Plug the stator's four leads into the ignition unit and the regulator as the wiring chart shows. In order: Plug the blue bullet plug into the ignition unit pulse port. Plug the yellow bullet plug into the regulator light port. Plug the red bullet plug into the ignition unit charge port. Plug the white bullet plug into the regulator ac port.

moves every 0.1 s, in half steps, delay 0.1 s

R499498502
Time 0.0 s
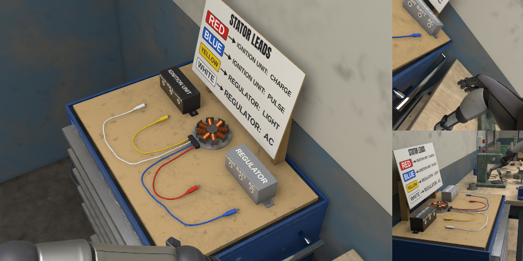C544 R517745392497600502593502537081t513490603i518589604m503590605r489590602e433667356

R499492502
R499480502e500482500
R497460500e498462499
R496442502e497446500
R496434502e496440499
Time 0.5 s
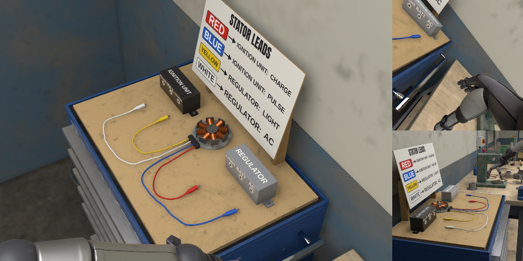C544 R517742392497600502593502537081t513490603i518589604m503590605r489590602e432665356

R496434502e497442500
R499442502e500444500
R499460502e504454501
hold
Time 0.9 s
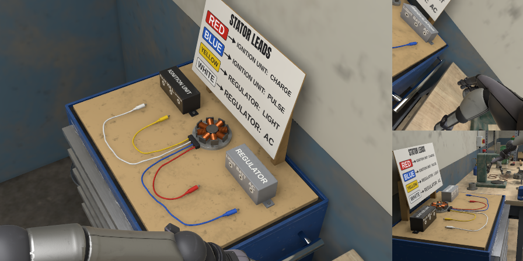C544 R517732392497600502593502537081t513490603i518589604m503590605r489590602e432656356

hold
hold
hold
B501501500
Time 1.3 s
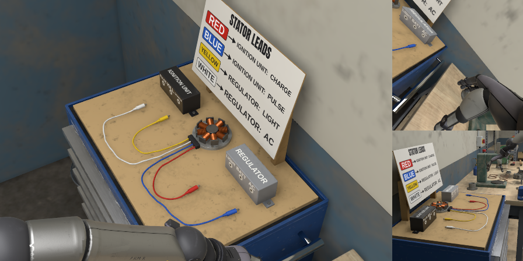C544 R517730392497600502593502537081t513490603i518589604m503590605r489590602e433652356

B504509500
B509521500
B515536500
B520547500
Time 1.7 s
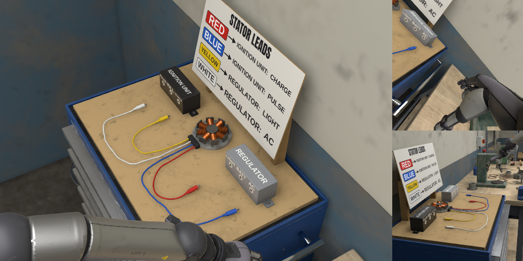C544 R517729397497600502593502537081t513490603i518589604m503590605r489590602e433652360

B524554500
B525555500
B523553500
B520546500
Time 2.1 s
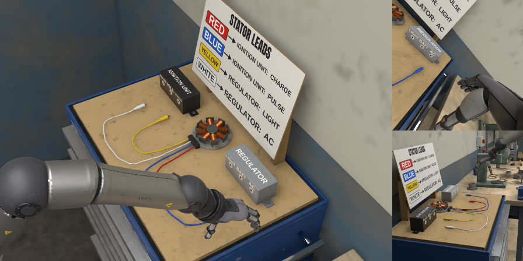C544 R518730423497600502593502537081t513490603i518589604m503590605r489590602e433652383

B515535500
B509521500
hold
hold
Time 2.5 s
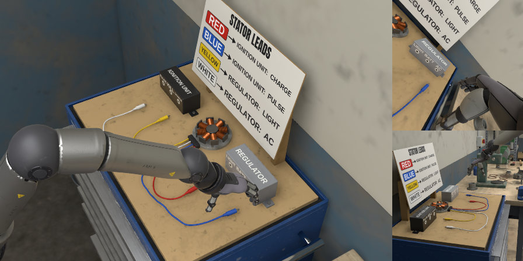C544 R519730438497600501593502537081t513490603i518589604m503590605r489590602e434652400

hold
hold
hold
hold
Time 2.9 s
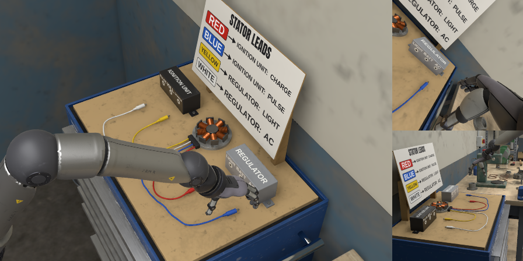C544 R519730435497600502593502537081t513490603i518589604m503590605r489590602e434652400

hold
hold
hold
hold
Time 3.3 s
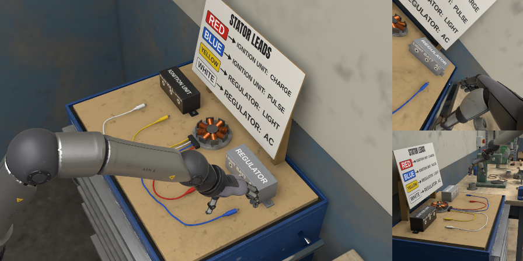C544 R519730436497600502593502537081t513490603i518589604m503590605r489590602e434652400

hold
R498498499
R498498496 B500501501
R499498492 B501502502
R498498486500502500500 B501503503
R499498482 B501504504
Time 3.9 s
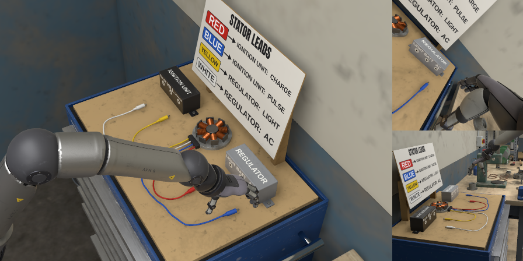C544 R519729436497600502593502537081t513490603i518589604m503590605r489590602e434652400

R500500474500504500500 B501506505
R501498470 B502507506
R502498466500504500500 B502507507
R503498461500504500500 B502507508
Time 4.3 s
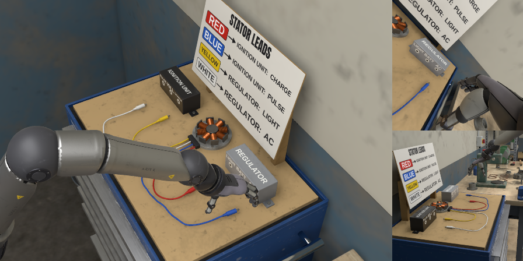C544 R518730437497600502593502537081t513490603i518589604m503590605r489590602e434652401

R503498454500504500500 B502509509
R501498450498504499500 B502510510
R501498447498506499500 B503511510
R502498443500506500500 B503511511
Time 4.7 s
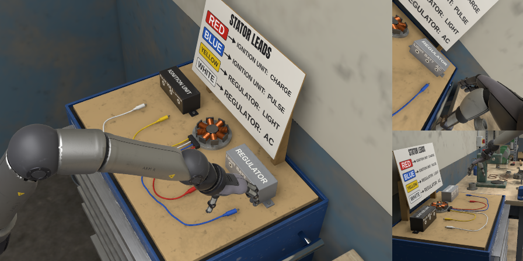C544 R519730437497600502593502537081t513490603i518589604m503590605r489590602e434652402

R504498437500506500500 B503512512
R505498433500506500500 B503513512
R503498428500506500500 B503514513
R503498428500508500500 B504514514
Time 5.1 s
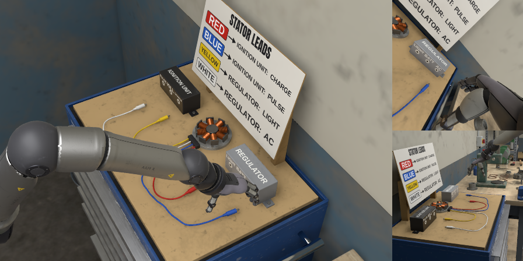C544 R519730437497600502593502537081t513490603i518589604m503590605r489590602e433651404

R504498424500508500500 B504514515
R505498420500508500500 B504515515
R506500415498508499500 B504516515
R503498416498508499500 B504516515
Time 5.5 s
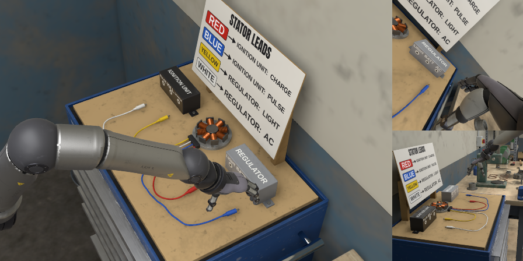C544 R519730438497600502593502537081t513490603i518589604m503590605r489590602e433652405

R504498414497508500500 B504517516
R504498411499508502500 B504517516
R505498407500510500500 B504517517
R505498407500510500500 B504517517
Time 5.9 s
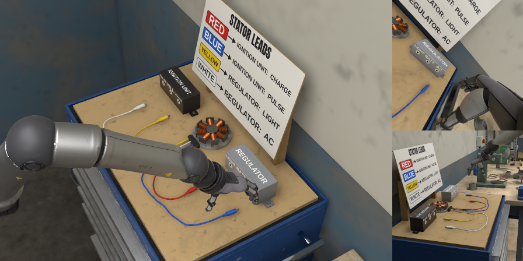C544 R518729438497600502593502538081t513490603i518589604m503590605r489590602e431653408

R506498405500510500500 B504518517
R505498407500508500500 B505518517
R505500407500508500500e491512463 B505518517
R505502407499510502500e493506477 B504517517
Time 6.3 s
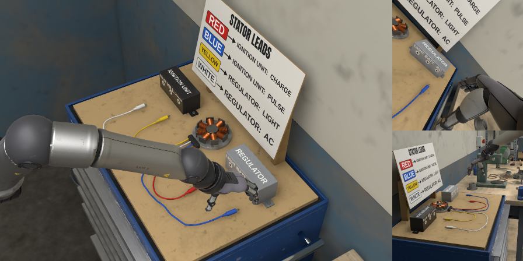C544 R518729438497600502593502537081t513490603i518589604m503590605r489590602e430655411

R506500405497510500500e495502491 B504517517
R505498407498510499500e497500495 B504517517
R507496408498508499500e499502494 B504518517
R507498411500508500500e502504491 B504517517
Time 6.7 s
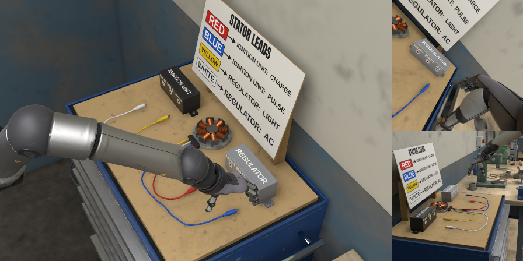C544 R519730437497600502593502537081t513490603i518589604m503590605r489590602e428656418

R504498411500508500500e503506490 B504517516
R506500413500508500500e504508488 B504516515
R506500413500508500500e506510487 B504516515
R505498417500508500500e506512487 B504515515
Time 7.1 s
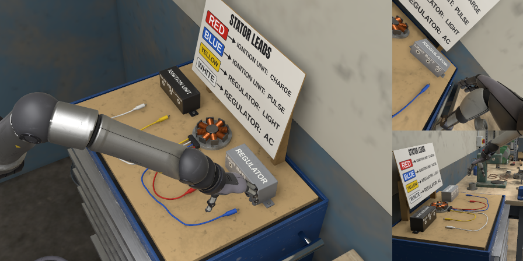C544 R518730437497600502593502537081t513490603i518589604m503590605r489590602e428656427

R505498420498508499500e505514484 B504515515
R504498424498508499500e505514484 B504514514
R504498427498508499500e507514482 B504514513
R505498430500508500500e508514483 B503513513
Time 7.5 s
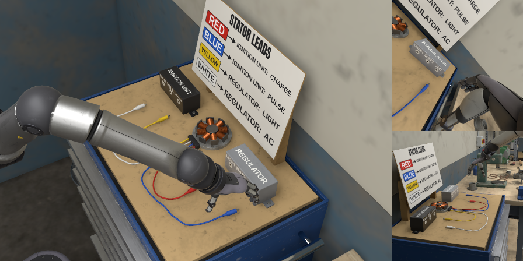C544 R519730437497600502593502537081t513490603i518589604m503590605r489590602e428658434

R502498433e508516483 B503512512
R501498437500506500500 B503511511
R503498441500506500500 B503511510
R504498447500506500500 B502510510
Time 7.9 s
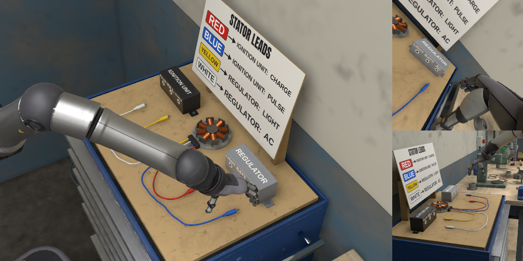C544 R518730437497600502593502537081t513490603i518589604m503590605r489590602e428661438

R503498451 B502509509
R500498454498504499500e510514490 B502508508
R502498458500504500500e509512495 B502507507
R502500466e508510496 B502506506
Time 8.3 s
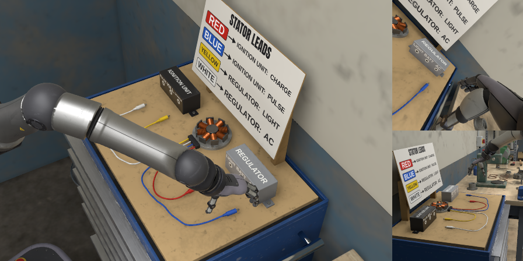C544 R519730436497600502593502537081t513490603i518589604m503590605r489590602e428663441

R502498471500504500500e506510492 B501506505
R501500476 B501505504
R499498482 B501503504
R498498486 B501502503
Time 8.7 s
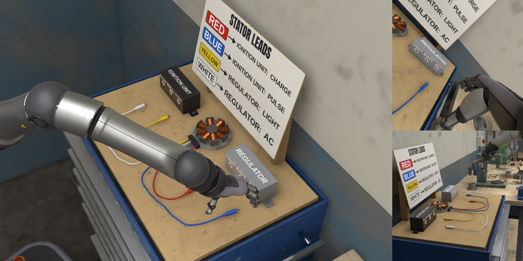C544 R519730436497600502593502536081t513490603i518589604m503590605r489590602e428664444

hold
hold
hold
R497498500
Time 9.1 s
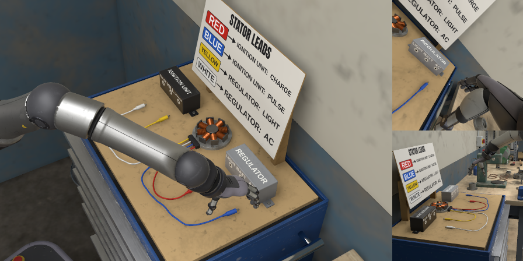C544 R519730435497600502593502537081t513490603i518589604m503590605r489590602e428665444

hold
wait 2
Rr500496501
Ri501500500m501500500r500476499
Ri502500500r501449481
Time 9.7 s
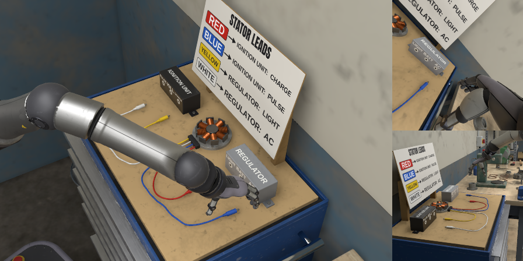C544 R519730435497600502593502537081t513490603i518589604m503590605r489588603e428665444

Rm502500500r502449459
Rr503469458
Rr502491470
hold
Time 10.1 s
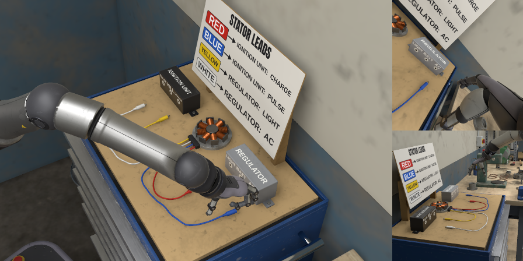C544 R519730435497600502593502537081t513490603i520589604m505590605r492534564e428665444

Rr500500495
R498500503500502500500t500506501i500491501m500493500
R498502506500508500500t500512501i500485501m500488500
R498506509500518500500m500488500e504488527
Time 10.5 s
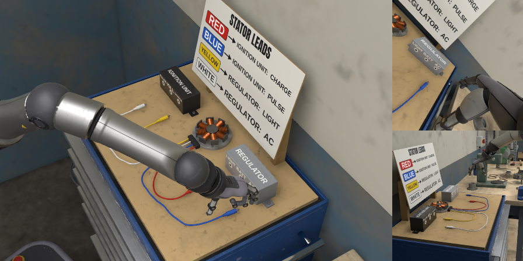C544 R519730435497600502593502536080t513492604i520584605m505586605r492534556e428665444

R499510514500530500500t500513500i500489500m500488500e507482546
R499514517500538500500t500512500i500489500m500488500e510480562
R499516520500542500500t500514500i500488500m500488500e512482568
R499516520498544499500t500513500i500489500m500488500
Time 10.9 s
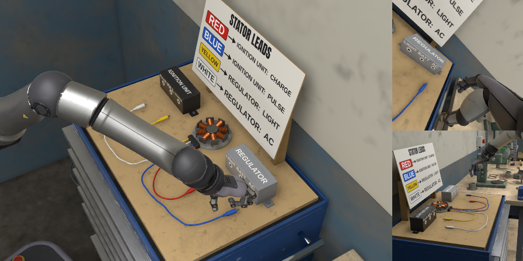C544 R519732437498600503598502521049t513508604i520568606m505571605r492534556e429663450

R499516517498544499500i500495500m500495500
R498516519500546500500t500503500i500497500m500495500
R498516519500546500500t500503500m500497500
R499516520500544500500t500503499i500496499m500496499r500500499
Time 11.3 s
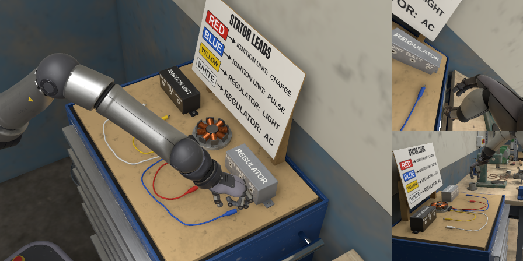C544 R520734439498600503600502497031t513517604i520561605m505562605r492534556e431660460

R499516520500544500500t500501500i500499500m500498500
R499516520500544500500t500504499i500497499m500497499
R499516520500546500500t500499500i500501500m500500501
R499516520500544500500
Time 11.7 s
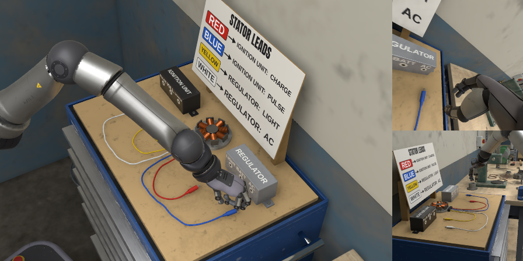C544 R520737441499600504596502472026t513520604i520558605m505559605r492534555e433661473

R499516520500544500500r500500501
R498518519500544500500
R499518517498546499500m500500499
R499518517497546500500
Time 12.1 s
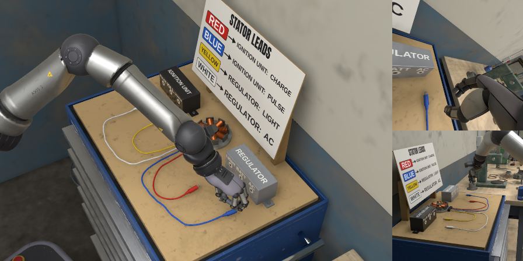C544 R520740443500600504586502450028t513519604i520559605m505560606r492534556e436667486

R499516517497544500500
R499516520500544500500
R498516519500544500500
R498516519500546500500
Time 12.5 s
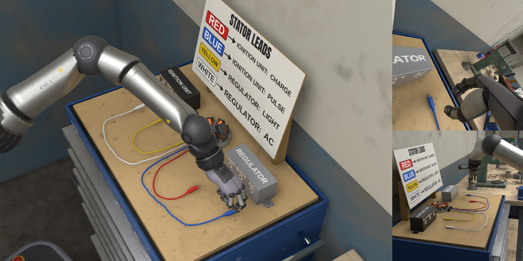C544 R520743446501600503571502430028t513519604i520559605m505560605r492534556e439677498

R499516517500546500500
R499516517500542500500
R499514514500538500500
R497510513500530500500
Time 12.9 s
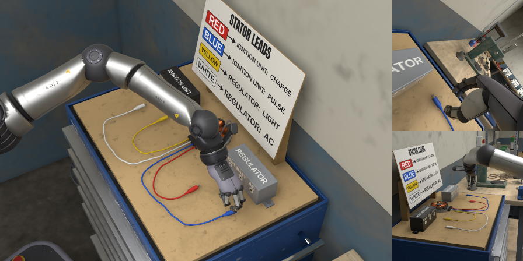C544 R520746448501600503552502415028t513519604i520559605m505560605r492534556e440687505

R497506510500522500500
R498504506500516500500
hold
hold
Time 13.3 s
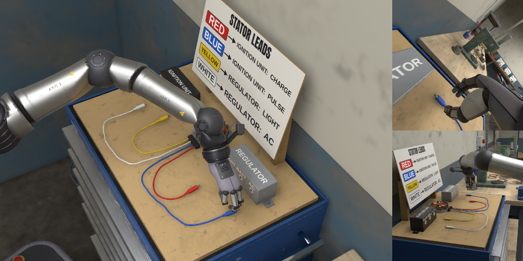C544 R520747449501600503541502409028t513519604i520559605m505560605r492534556e441692506

R497498500
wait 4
R496496502
hold
hold
hold
